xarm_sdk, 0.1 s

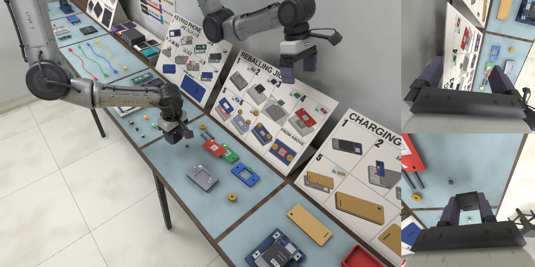R 396 -53 83, 0 0 -100, 14 -99 0, 39. L 613 273 327, 37 0 -93, 0 -100 0, 94. Base. Camera 935 -361 747, -54 43 -73, 62 78 0
right.set_servo_cartesian([395.9, -53.0, 83.0, -179.9, 0.0, 8.1])
right.set_gripper_position(356)
left.set_servo_cartesian([613.4, 273.5, 326.9, -179.8, -22.0, -0.1])
left.set_gripper_position(850)
base.move(0.0, 0.0, 0.0)

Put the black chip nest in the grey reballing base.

right.set_servo_cartesian([400.0, -53.2, 84.6, -180.0, 0.0, 8.0])
right.set_gripper_position(312)
left.set_servo_cartesian([616.8, 273.3, 329.0, -179.9, -22.1, -0.1])
base.move(43.3, 0.0, -0.1)
